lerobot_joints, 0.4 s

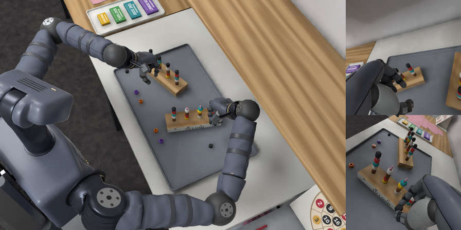R joints 64 37 -52 79 95 -81 -34, 575 -152 110, -17 8 -98, 33 94 2, 2, tips 15 34 124, 16 59 125, 6 44 66, -10 41 59, -22 41 53. L joints 84 39 -72 123 55 -96 91, 504 90 198, 4 -18 -98, -98 -18 -1, 14, tips 15 -26 124, 15 -68 126, 7 -43 74, -10 -40 66, -22 -39 59. Torso joints 630. Camera -8 -575 1301, 35 38 -85, 73 -68 -1
{"right_j1.pos": 64.0, "right_j2.pos": 37.0, "right_j3.pos": -51.9, "right_j4.pos": 78.6, "right_j5.pos": 95.5, "right_j6.pos": -81.0, "right_j7.pos": -34.2, "right_grip.pos": 3, "right_thumb_x.pos": 15.3, "right_thumb_y.pos": 34.1, "right_thumb_z.pos": 124.3, "right_index_x.pos": 15.9, "right_index_y.pos": 58.7, "right_index_z.pos": 125.2, "right_middle_x.pos": 6.5, "right_middle_y.pos": 44.3, "right_middle_z.pos": 66.0, "right_ring_x.pos": -9.8, "right_ring_y.pos": 40.5, "right_ring_z.pos": 58.5, "right_little_x.pos": -21.5, "right_little_y.pos": 40.5, "right_little_z.pos": 53.1, "left_j1.pos": 83.8, "left_j2.pos": 38.6, "left_j3.pos": -71.9, "left_j4.pos": 122.8, "left_j5.pos": 55.2, "left_j6.pos": -95.7, "left_j7.pos": 90.8, "left_grip.pos": 15, "left_thumb_x.pos": 14.9, "left_thumb_y.pos": -26.2, "left_thumb_z.pos": 124.0, "left_index_x.pos": 15.2, "left_index_y.pos": -67.5, "left_index_z.pos": 125.6, "left_middle_x.pos": 6.6, "left_middle_y.pos": -43.1, "left_middle_z.pos": 74.0, "left_ring_x.pos": -9.8, "left_ring_y.pos": -40.1, "left_ring_z.pos": 65.9, "left_little_x.pos": -21.6, "left_little_y.pos": -39.1, "left_little_z.pos": 59.4, "t1.pos": 629.6}

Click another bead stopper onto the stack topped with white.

{"right_j1.pos": 68.6, "right_j2.pos": 30.5, "right_j3.pos": -54.4, "right_j4.pos": 83.1, "right_j5.pos": 95.3, "right_j6.pos": -81.1, "right_j7.pos": -25.7, "right_grip.pos": 0, "right_thumb_x.pos": 15.8, "right_thumb_y.pos": 41.0, "right_thumb_z.pos": 122.7, "right_index_x.pos": 16.6, "right_index_y.pos": 52.4, "right_index_z.pos": 123.9, "right_middle_x.pos": 6.5, "right_middle_y.pos": 45.4, "right_middle_z.pos": 63.2, "right_ring_x.pos": -9.8, "right_ring_y.pos": 41.7, "right_ring_z.pos": 56.2, "right_little_x.pos": -21.5, "right_little_y.pos": 41.4, "right_little_z.pos": 51.4, "left_j1.pos": 83.9, "left_j2.pos": 38.6, "left_j3.pos": -71.9, "left_j4.pos": 122.7, "left_j5.pos": 55.2, "left_j6.pos": -95.8, "left_j7.pos": 90.8, "left_grip.pos": 14, "left_thumb_x.pos": 14.9, "left_thumb_y.pos": -26.3, "left_thumb_z.pos": 124.0, "left_index_x.pos": 14.9, "left_index_y.pos": -66.8, "left_index_z.pos": 125.6, "left_middle_x.pos": 6.5, "left_middle_y.pos": -42.8, "left_middle_z.pos": 73.5, "left_ring_x.pos": -9.9, "left_ring_y.pos": -40.3, "left_ring_z.pos": 65.5, "left_little_x.pos": -21.4, "left_little_y.pos": -39.1, "left_little_z.pos": 59.5, "t1.pos": 629.2}
